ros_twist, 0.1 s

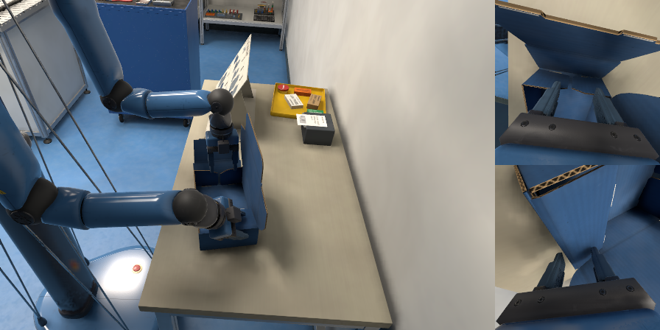R 536 -117 960, 51 40 -76, -16 91 37, 50. L 476 113 962, 5 -10 -99, 98 18 3, 63. Base. Camera 515 -675 1677, 4 75 -67, 100 1 6

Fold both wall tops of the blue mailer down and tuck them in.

right_twist: {linear: {x: -0.003, y: 0.023, z: -0.079}, angular: {x: -1.01, y: -0.17, z: 0.00}}
right_gripper: {position: 0.050}
left_twist: {linear: {x: 0.000, y: 0.000, z: 0.000}, angular: {x: 0.00, y: 0.00, z: 0.00}}
left_gripper: {position: 0.062}
cmd_vel: {linear: {x: 0.000, y: 0.000}, angular: {z: 0.00}}
